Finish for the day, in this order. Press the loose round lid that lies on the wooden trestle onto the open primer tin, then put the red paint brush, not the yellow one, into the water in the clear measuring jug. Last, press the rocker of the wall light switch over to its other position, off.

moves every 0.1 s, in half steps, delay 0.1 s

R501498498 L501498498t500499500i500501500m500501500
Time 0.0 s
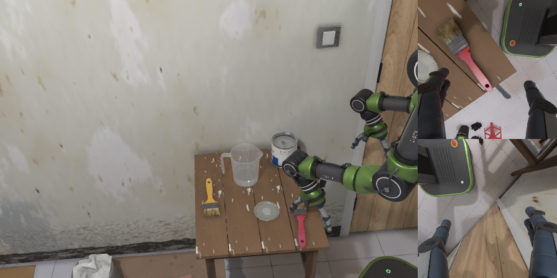C540 R639808585500600500427500568126t500425646i512574647m488574647e684719542 L564808504500600500573500432126t500575645i512426647m488426647e609719461

L497494503502492501500t500491500i500509500m500509500
L489488509502480504500t500488500i500512500m500512500
R501500498 L480478517505464507500t500489500i500511500m500511500
L470466525505448510500t500489500i500511500m500511500
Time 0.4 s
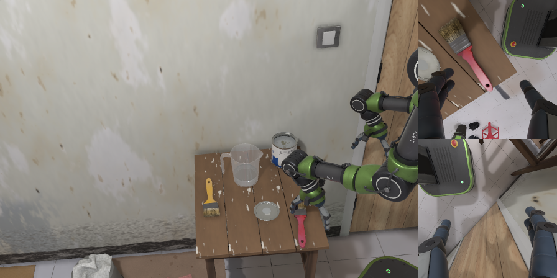C540 R639808585500600500427500568126t500425646i512574647m488574647e684719542 L562806505498600501579502439109t500564646i512437647m488437647e609719461

L467454529505436510500t500489500i500511500m500511500
L461446532506428508500t500489500i500511500m500511500
L460438534505426507500t500489500i500511500m500511500
L457434531505426504500t500494500i500503500m500503500
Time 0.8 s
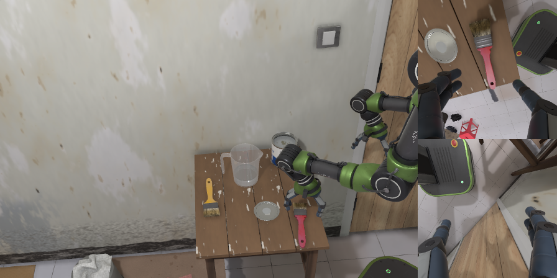C540 R639808585500600500427500568126t500425646i512574647m488574647e684719542 L556799510493600502596507471084t500551646i512450647m488450647e608718462

L458428530504426501500t500491500i500507500m500507500
L457426528503424500500t500497500i500503500m500503500
L457422528503424497500t500496500i500504500m500504500
L458418530503424497500t500493499i500505499m500505499
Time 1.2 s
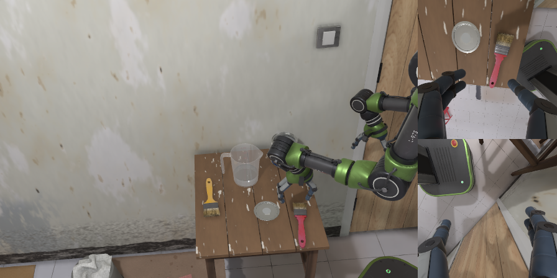C540 R639808585500600500427500568126t500425646i512574647m488574647e684719542 L549787515492600500599508512073t500545646i512455647m488455647e606718463

L459416528502424494500t500481497i500514499m500514499
L459414528504424493500t500494500i500505500m500505500
L459414525504426493500t500506500i500498500m500498500
L461416524504430493500
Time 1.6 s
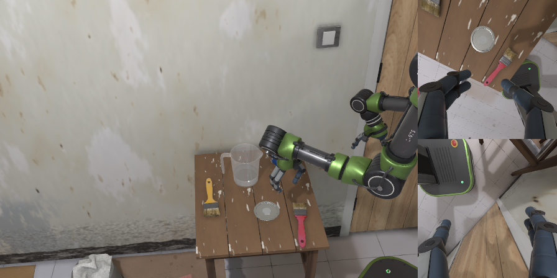C540 R639808585500600500427500568126t500425646i512574647m488574647e684719542 L542774519495600499586505552057t500536645i512462646m488462646e602718464

L466428518504438493500i500495500m500495500
L471440515504450493500t500503500
L481460510504466495500
hold
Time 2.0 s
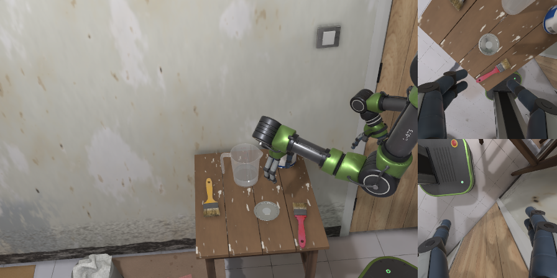C540 R639808585500600500427500568126t500425646i512574647m488574647e684719542 L537763522500600500565500576069t500544645i512457646m488457646e599717465

hold
L501496498500498500500
L501498498
hold
hold
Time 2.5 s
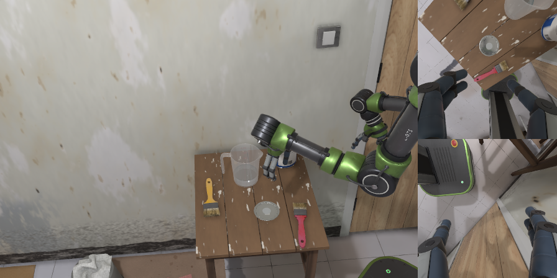C540 R639808585500600500427500568126t500425646i512574647m488574647e684719542 L536763523500600500564500577069t500544645i512457646m488457646e599717465

R500506500e499506502 L501506498e499506502
R501518498e499518502 L501516498e499518502
R501532498e499534502 L501532498e499534502
R501546498e499546502 L501546498e499546502
R501560498e497554503 L501560498e500554500
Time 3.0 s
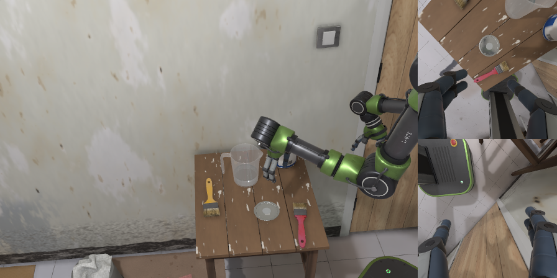C540 R639812584500600500427500568126t500425646i512574647m488574647e684723543 L536767522500600500564500577069t500544645i512457646m488457646e599721465

R500566500e496556505 L503566500e500556500
R501564498e496556505 L503564500e500558500
R503560500e497556503 L503560500e500556500
R503556500e499556502 L501556498e499556502
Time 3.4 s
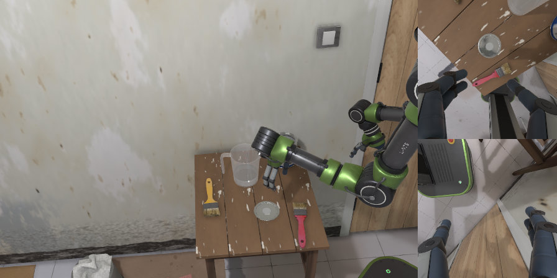C540 R639823585500600500427500568126t500425646i512574647m488574647e684732543 L537779523500600500564500577069t500544645i512457646m488457646e599730465

R503556500e499556502 L501556498e499556502
R501554498e500556500 L501554498e499556502
R501554498e500556500 L501554498e499556502
R501554498e500556500 L501554498e499556502
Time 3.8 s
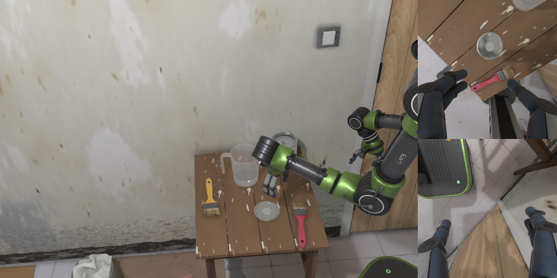C540 R639832585500600500427500568126t500425646i512574647m488574647e684740543 L537788523500600500564500577069t500544645i512457646m488457646e599739465

R501554498e499556502 L501554498e499556502
R501554498e499556502 L501552498e499556502
R500554500e499556502 L501554498e499556502
R500556500e499556502 L501554498e499556502
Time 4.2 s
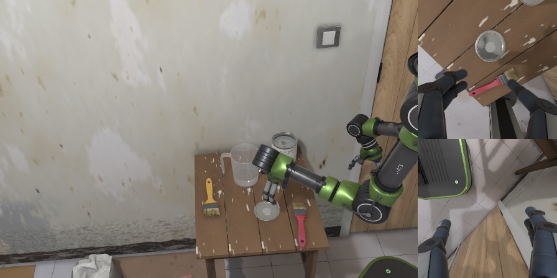C540 R639840585500600500427500568126t500425646i512574647m488574647e684749543 L537795522500600500564500577069t500544645i512457646m488457646e599748465

R500556500e499556502 L501556498e499556502
R501554498e500556500 L501554498e499556502
R501546498e503556497 L503546500e499556502
R501534498e504550495 L503534500e499548502
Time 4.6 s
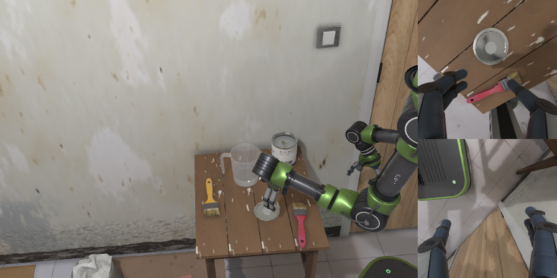C540 R639849585500600500427500568126t500425646i512574647m488574647e684758543 L536804522500600500564500577069t500544645i512457646m488457646e599757465

hold
L501508498
hold
hold
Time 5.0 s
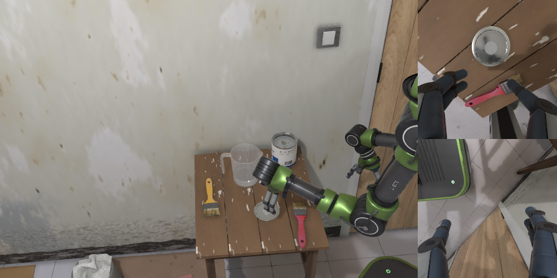C540 R639851584500600500427500568126t500425646i512574647m488574647e684762542 L537806522500600500564500577069t500544645i512457646m488457646e599761465

L502522501500498500500
L502544501
L504568501
L504578501500498500500
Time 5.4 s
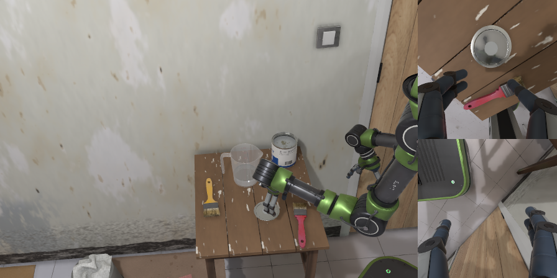C540 R639851585500600500427500568126t500425646i512574647m488574647e684762542 L537812523500600500563500577069t500544645i512457646m488457646e600761465

L504574501
L503560500
L501546498
L501536498
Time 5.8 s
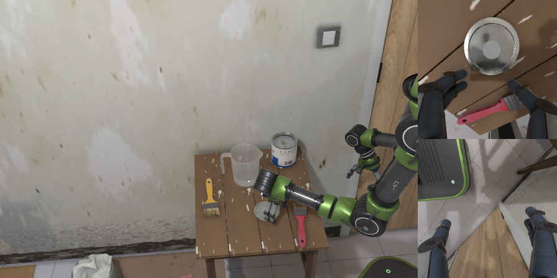C540 R639851585500600500427500568126t500425646i512574647m488574647e684762542 L537822523501600500563500578069t500544645i512457646m488457646e600761465

L501524498
hold
L503506500500498500500
hold
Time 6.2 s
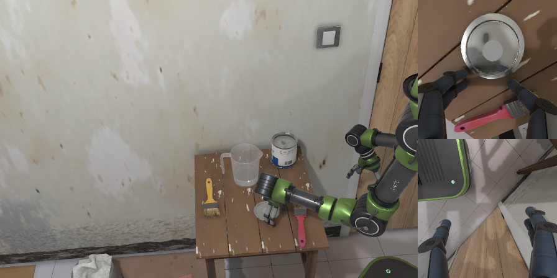C540 R639851584500600500427500568126t500425646i512574647m488574647e684762542 L537825523500600500563500578070t500544645i512457646m488457646e600761465

R500500500
hold
L499504502501498498500i500500501
L491502508501490498500
L484502515503482500500
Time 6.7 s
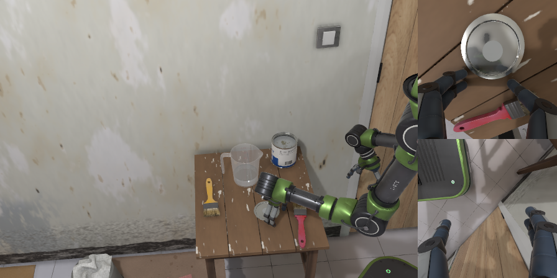C540 R639851585500600500427500568126t500425646i512574647m488574647e684762543 L537825523500600499562501579070t500544645i512457646m488457646e599761465

L479502521504474498500m500500501
L478502526504468498500
L478502526501462498500
L479502524501456498500m500501500
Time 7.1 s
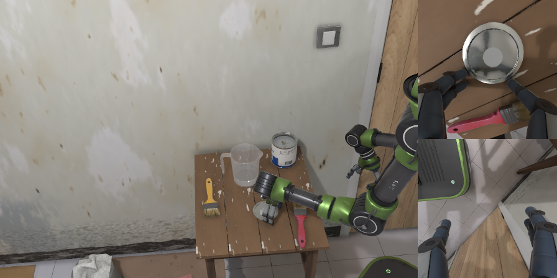C540 R639851585500600500427500568126t500425646i512574647m488574647e684762543 L533825527500600500547500588071t500544645i512456647m488455647e598760466

L479502521501454498500m500502500
L480500520503452500500
L480500517503452500500m500502500
L478500516503452500500i500502500m500502500
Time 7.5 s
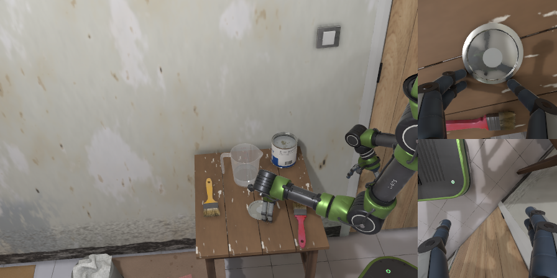C540 R639851585500600500427500568126t500425646i512574647m488574647e684762543 L530825530500600499524501597071t500544645i512455647m488457647e598760467

L478500513503452500500i500503500m500501500
L477502512503452500500
L475502510502452501500
L472500508502452501500i500503501
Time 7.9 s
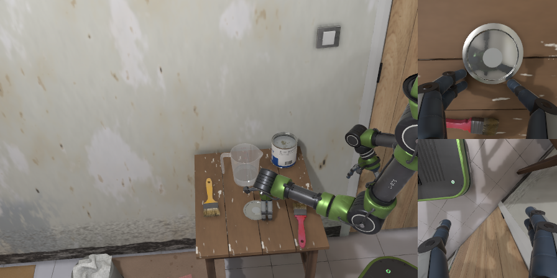C540 R639851585500600500427500568126t500425646i512574647m488574647e684762543 L526825532501600500501500600070t500544645i512456647m488457647e598760467

L469500505500452500500
L466502499501452498500
L463502497502452501500i500503500
L457502489502452501500
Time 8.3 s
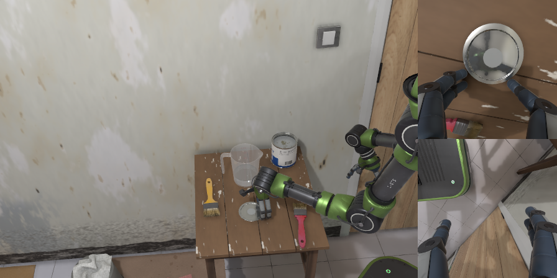C540 R639851585500600500427500568126t500425646i512574647m488574647e684762543 L521825533501600500472501596070t500544645i512457647m488457647e597760468

L450502478502454501500
L441500464502462501500t500500501
L433502449502472501500
L425502437i500501500
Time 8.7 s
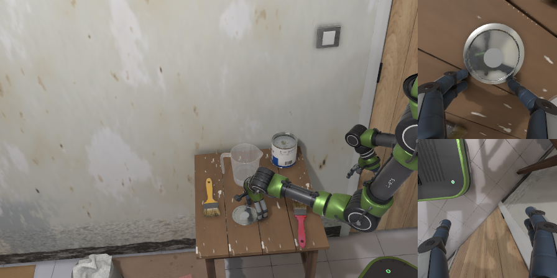C540 R639851585500600500427500568126t500425646i512574647m488574647e684762543 L512825528500600500451500587070t500545646i512458647m488457647e594759469

L421502429500492500500t500499500
L420502425
L421502423t500498500i500499501
L421502423
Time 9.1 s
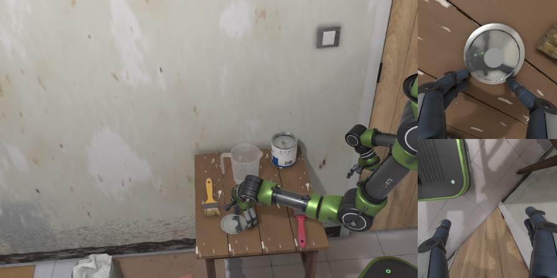C540 R639851585500600500427500568126t500425646i512574647m488574647e684762543 L501825519501600500448500586069t500545646i512459646m488457647e587757468

L422502422
L422504422i500499500
L421504420
L423502424
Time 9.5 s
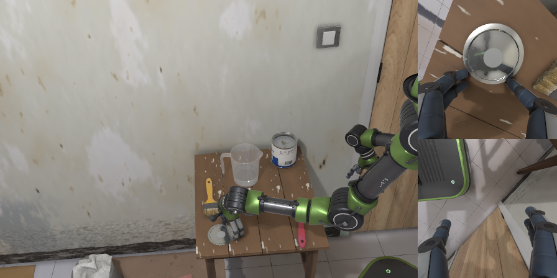C540 R639851585500600500427500568126t500425646i512574647m488574647e684762543 L487824506501600500448500586069t500544646i512457646m488457647e578754467

L426502427t500499499
L436502436
L448502447
L465502461
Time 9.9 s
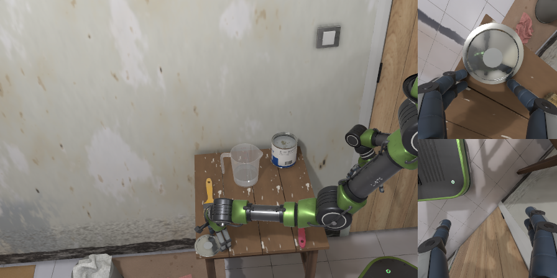C540 R639851585500600500427500568126t500425646i512574647m488574647e684762543 L477824496501600500448500586069t500544645i512457646m488457647e568749464

L479502476
hold
Lt500500501m500499500
hold
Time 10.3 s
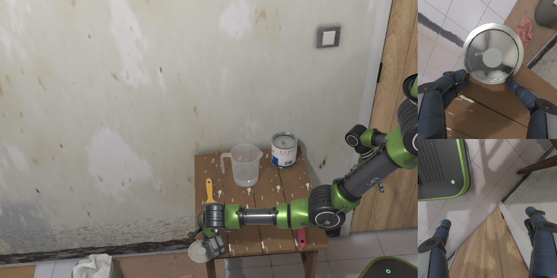C540 R639851585500600500427500568126t500425646i512574647m488574647e684762542 L474824493501600500448500586069t500544645i512456647m488458647e565747464

hold
Lm500499500
L498498499t500504500i500497500m500494500
L491490495500494500500t500515500i500487500m500484500
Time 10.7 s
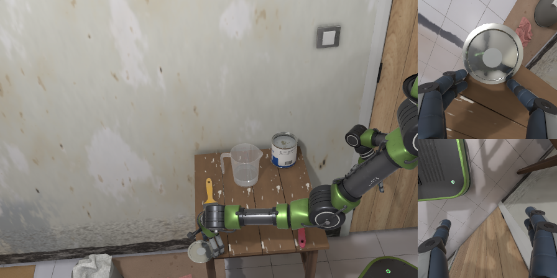C540 R639851585500600500427500568126t500425646i512574647m488574647e684762542 L474824493500600500448500586070t500544646i512456647m488457647e565748464

L482482490500488500500t500526499i500476500m500474499
L468480482502480501500t500526498i500475499m500477499
L456486477500474503500t500516499i500484499
L456498480500476503500t500506500i500494499m500495500
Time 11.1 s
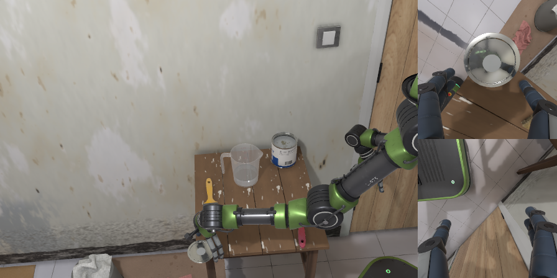C540 R639851585500600500427500568126t500425646i512574647m488574647e684762542 L469822490500600501441500581123t500571645i512431646m488431646e563746463

L465510485499480502500t500500501i500499500
L481520491
L493524496
L500518497
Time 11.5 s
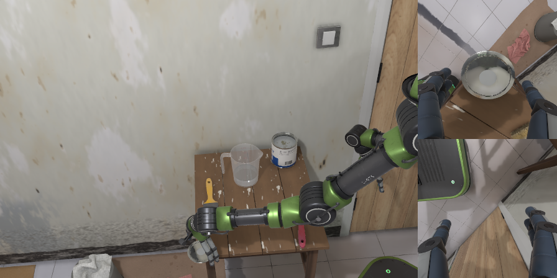C540 R639851585500600500427500568126t500425646i512574647m488574647e684762542 L464825488500600500434500575124t500571645i512430646m488430646e558742464

hold
hold
hold
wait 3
L502496501
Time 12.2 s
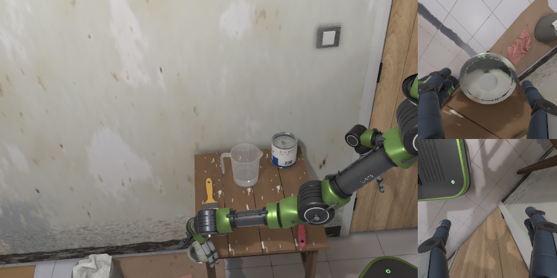C540 R639851584500600500427500568126t500425646i512574647m488574647e684762542 L464826488500600500434500575124t500571646i512430646m488430646e557742464

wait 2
L504496501t500492500i500509500m500509500
Lt500488500i500513500m500512500
Lt500489500i500512500m500512500
L503498500t500489500i500512500m500512500
Lt500499500i500501500m500501500
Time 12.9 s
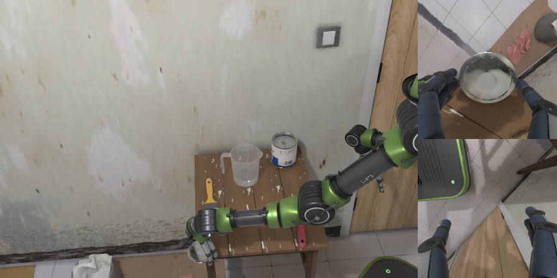C540 R639851584500600500427500568126t500425646i512574647m488574647e684762542 L465826489500600500434500575101t500560646i512442646m488442647e558742464

Lt500496501i500503501m500502501
Lt500492501i500506501m500505501
Lt500490501i500508501m500507501
Lt500489501i500509501m500508501
Li500510501m500508501
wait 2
L505472507502502501500
L510444519502506501500
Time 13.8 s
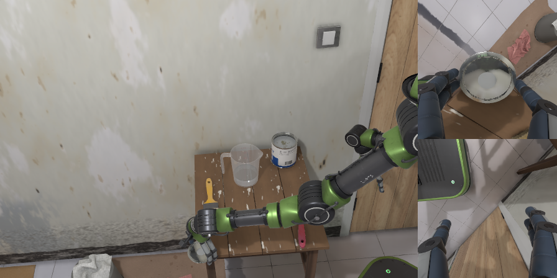C540 R639851584500600500427500568126t500425646i512574647m488574647e684762542 L465826489500600500434500575097t500558646i512443647m488444647e558742464

L525424554501518498500
L544416589501530496500
L562416615502538494500
L571414626502544494500
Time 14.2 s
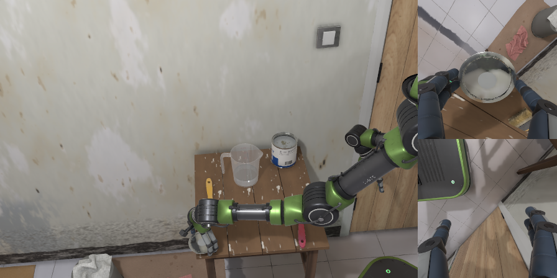C540 R639851584500600500427500568126t500425646i512574647m488574647e684762542 L468815497500600501442499582097t500558646i512443647m488444647e563746467

L574412631504544495500
L577412634503546497500
L580412633503546497500
L584414632503546497500
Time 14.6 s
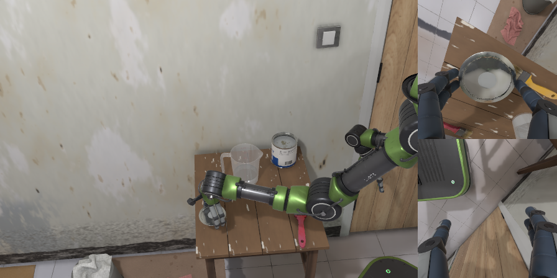C540 R639851585500600500427500568126t500425646i512574647m488574647e684762542 L480802518502600502464499593097t500558646i512443647m488444647e567747473

L587418632503544497500
L590422631501544498500
L594428633500546500500
L597432632500546500500
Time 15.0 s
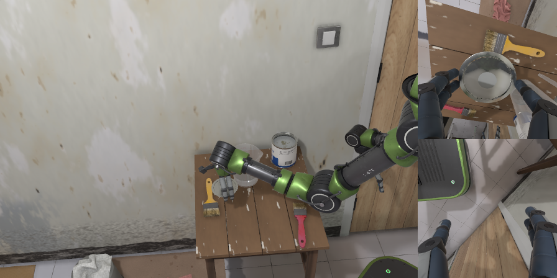C540 R639851585500600500427500568126t500425646i512574647m488574647e684762542 L493789539504600502487499599097t500558646i512443647m488444647e569746482

L604442633500548500500
L608452634500548500500
L615466632499548502500
L618478629499548502500
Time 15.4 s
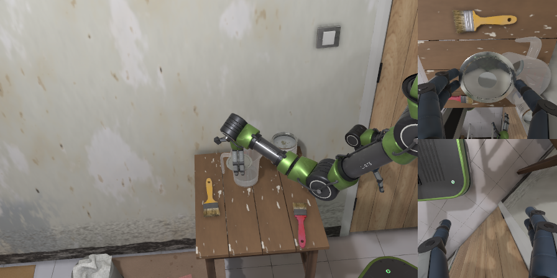C540 R639851585500600500427500568126t500425646i512574647m488574647e684762542 L511780563503600500517500599097t500558646i512443647m488444647e571743492

L619490625499548502500
L620504621499548502500
L620520615500548503500
L621538608500546503500
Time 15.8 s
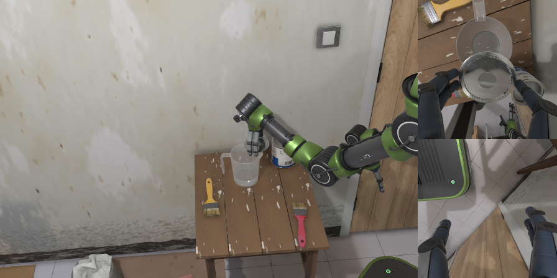C540 R639851585500600500427500568126t500425646i512574647m488574647e684762542 L529780583501600498542501591097t500558646i512443647m488444647e576739503

L620552600503546503500
L617560591503542503500
L601556572506534502500
L579544553504526501500
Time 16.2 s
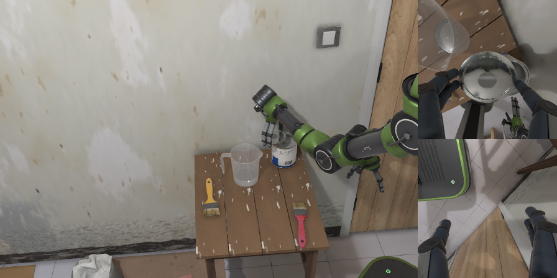C540 R639851585500600500427500568126t500425646i512574647m488574647e684762542 L548789599499600498562502578097t500558646i512443647m488444647e582736512

L549528529504516501500
hold
hold
hold
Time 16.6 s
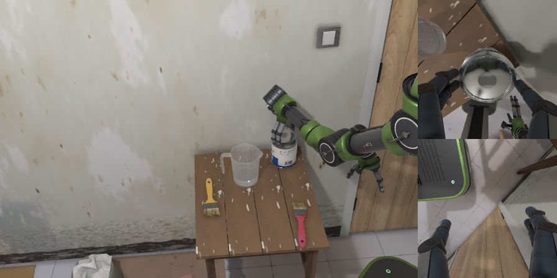C540 R639851585500600500427500568126t500425646i512574647m488574647e684762542 L553792603499600500568501574097t500558646i512443647m488444647e584735514

hold
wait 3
L498498496
hold
hold
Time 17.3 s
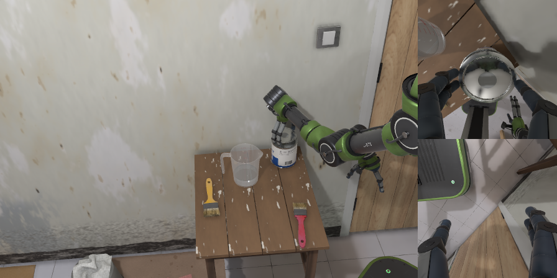C540 R639851585500600500427500568126t500425646i512574647m488574647e684762542 L553792603499600500568501574097t500558646i512443647m488444647e584735514

hold
L502508494
L502516491
L504524490
L501524493
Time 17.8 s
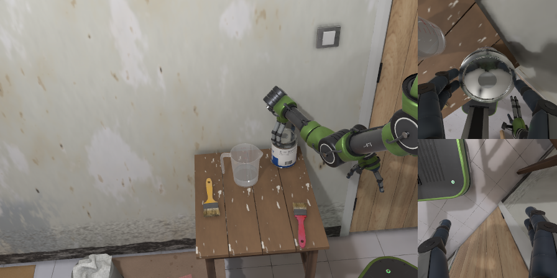C540 R639851585500600500427500568126t500425646i512574647m488574647e684762542 L553794602499600500568501574097t500558646i512443647m488444647e584736513

hold
L500508497
hold
hold
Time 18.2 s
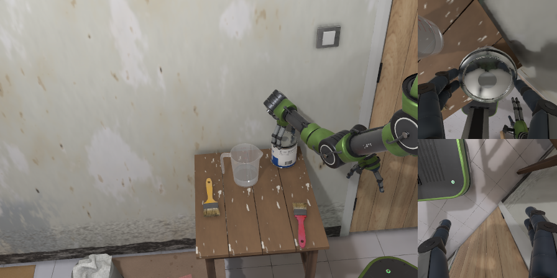C540 R639851585500600500427500568126t500425646i512574647m488574647e684762542 L553797602499600500568501574097t500558646i512443647m488444647e584736513

Lt500492501i500507501m500506500
Lt500497500i500502500m500502500
Lt500501500i500499500m500499500
Lt500502500i500498500m500498500
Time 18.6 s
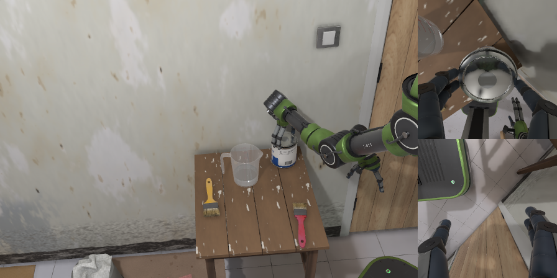C540 R639851585500600500427500568126t500425646i512574647m488574647e684762542 L553797602499600500568501574099t500559646i512442647m488443647e584736513

Lt500503500i500497500m500497500
Lt500504500i500496500m500496500
Lt500506500i500495500m500494500
Lm500495500
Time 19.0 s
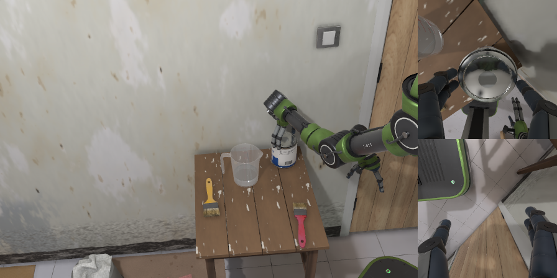C540 R639851585500600500427500568126t500425646i512574647m488574647e684762542 L553797602499600500568501574108t500563646i512438647m488439647e584736513

Li500497500m500496500
hold
L500496497
L498484499
L497472500
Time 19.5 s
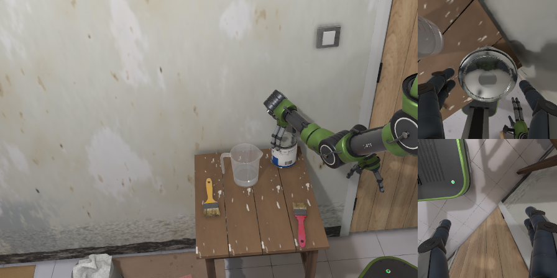C540 R639851585500600500427500568126t500425646i512574647m488574647e684762542 L553796602499600500568501574114t500566646i512435647m488435647e584736513

L497472500
hold
hold
L501496498
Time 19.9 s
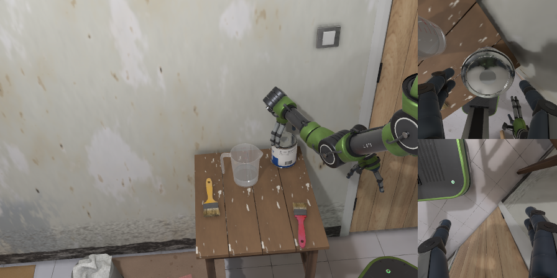C540 R639851585500600500427500568126t500425646i512574647m488574647e684762542 L553793602499600500568501574114t500566646i512435647m488435647e584736513

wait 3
Lt500496500i500504500m500503500
Lt500488500i500512500m500511500
Lt500488500
Lt500489500i500511500m500511500
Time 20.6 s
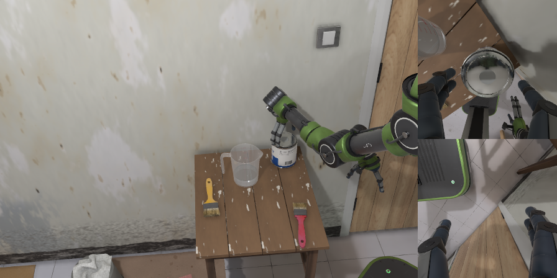C540 R639851585500600500427500568126t500425646i512574647m488574647e684762542 L553793602499600500568501574096t500557646i512444647m488443647e584736513

Lt500489500i500512500m500511500
Lt500488500i500512500m500511500
Lt500488500i500512500m500511500
Lt500495500i500500499m500505500
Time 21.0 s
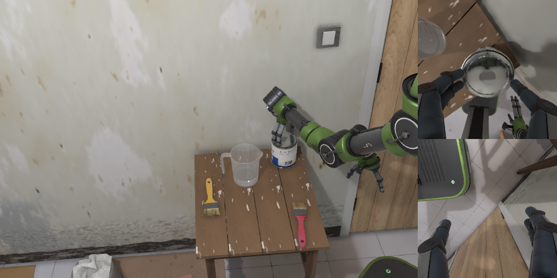C540 R639851585500600500427500568126t500425646i512574647m488574647e684762542 L553793602499600500568501574074t500546646i512456647m488454647e584736513

Lt500492499i500507499m500507499
Lt500497500i500503500m500503500
Lt500497500i500505501m500505500
L500500497t500488498i500509499m500510499
